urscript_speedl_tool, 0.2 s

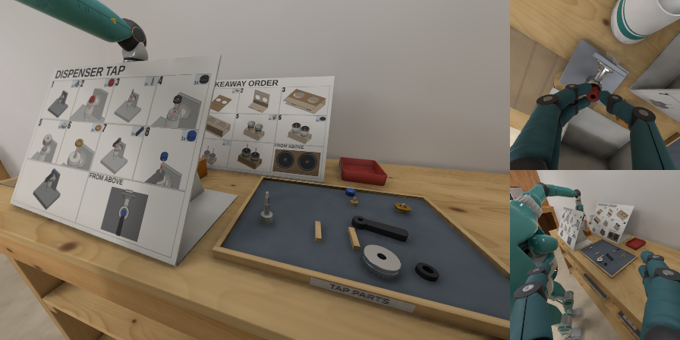R 335 -107 -126, -55 29 78, 82 3 57, 126, tips 0 -75 146, 12 74 147, -12 74 147. L -327 80 549, -1 100 -1, 98 1 22, 10, tips 0 14 145, 12 -13 147, -12 -14 147. Base. Head 48 22. Camera 1062, 0 37 93, 100 0 0

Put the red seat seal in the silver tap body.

speedl(in_tool([0.000, 0.000, 0.000, 0.00, 0.00, 0.00]), a=5) # right
rq_move(0) # right
set_thumb([0.000, 0.000, 0.000]) # right
set_index([0.000, 0.000, 0.000]) # right
set_middle([0.000, 0.000, 0.000]) # right
speedl(in_tool([-0.001, -0.001, 0.022, 0.00, 0.00, 0.00]), a=5) # left
rq_move(255) # left
set_thumb([0.000, 0.000, 0.000]) # left
set_index([0.000, 0.000, 0.000]) # left
set_middle([0.000, 0.000, 0.000]) # left
set_base([0.000, 0.000, 0.00])
set_head([0.00, 0.00])
